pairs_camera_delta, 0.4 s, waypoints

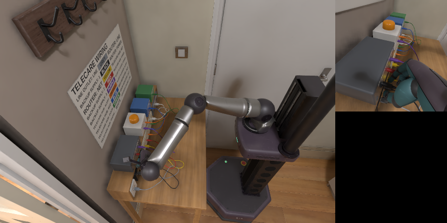R -152 265 972, -43 55 72, 18 -73 66, 11, tips 15 28 124, 15 66 126, 6 44 74, -10 40 66, -21 39 60. Base. Camera 1845, -6 -68 -73

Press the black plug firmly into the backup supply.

position x=+0 y=+0 z=+0 grip=-9 thumb thumb_x=+0 thumb_y=+6 thumb_z=+0 index index_x=+1 index_y=-8 index_z=+0 middle middle_x=+0 middle_y=+0 middle_z=+0 ring ring_x=+0 ring_y=+0 ring_z=+0 little little_x=+0 little_y=+0 little_z=+0 | base forward=+0 left=+0 turn_left=+0.0
